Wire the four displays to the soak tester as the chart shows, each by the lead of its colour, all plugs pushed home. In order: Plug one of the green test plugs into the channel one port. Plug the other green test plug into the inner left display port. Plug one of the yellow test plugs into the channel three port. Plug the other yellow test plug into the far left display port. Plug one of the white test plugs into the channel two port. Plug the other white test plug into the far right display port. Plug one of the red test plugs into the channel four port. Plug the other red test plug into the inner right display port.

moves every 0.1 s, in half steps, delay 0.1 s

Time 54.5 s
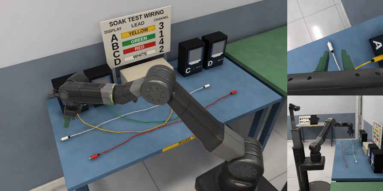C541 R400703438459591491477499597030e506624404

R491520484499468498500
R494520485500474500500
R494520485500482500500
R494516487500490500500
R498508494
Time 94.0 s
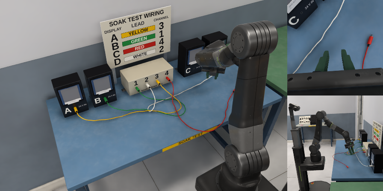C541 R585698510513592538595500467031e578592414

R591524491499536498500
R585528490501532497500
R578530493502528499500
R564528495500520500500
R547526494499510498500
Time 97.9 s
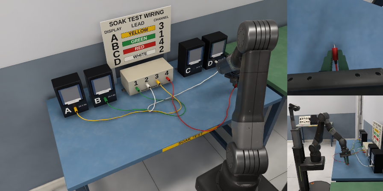C541 R615711510524592531578501438013e585596426

hold
hold
R486488505502494499500
R473480511502486499500
R464478515500478500500
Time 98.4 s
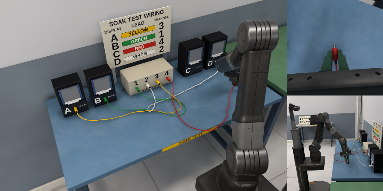C541 R612709511523591533581500442013e584595424

R462480519500472500500
R454482522500466500500
R448486523500464500500
R446488524500464500500
R446494524500462500500
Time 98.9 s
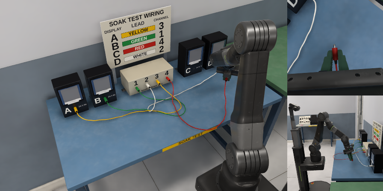C541 R599705518512592538595500470013e581595424

R446498524500462500500
R444502524500462500500
R445504523501462502500
R446506524501462502500
R449510525500462500500
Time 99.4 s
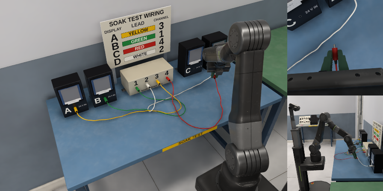C541 R584706525498591540600500506013e578597428

R452514528500462500500
R455514533500462500500
R459512535500464500500
R463510542501472502500
R468510546501480502500
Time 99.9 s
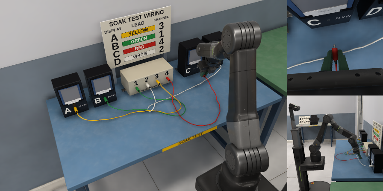C541 R572710535485592537592500539013e576603438

R477508540500488500500
R483504531
R490500517
hold
hold
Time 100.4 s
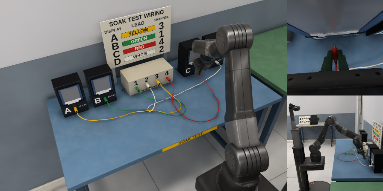C541 R568712543483592536590500544013e574607444

hold
hold
hold
R498498508
R497498517
R495500518
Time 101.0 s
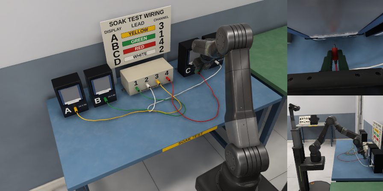C541 R567712545483592536590500543013e574608445

R493498515
R493496512
R493496512
R493498512
R493498515
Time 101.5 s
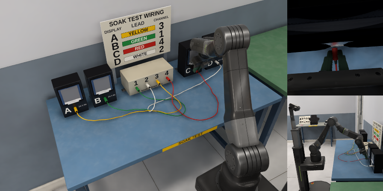C541 R566712548483592535590500544013e573610448

R492498517
R491498518503502501500
hold
hold
R498498504
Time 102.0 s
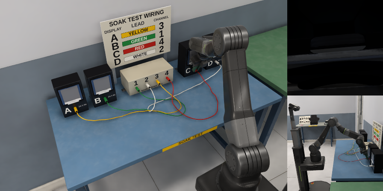C541 R565712550483592535590500543013e573611449

R502498496
hold
R501498494
hold
hold
R502498496500500500515
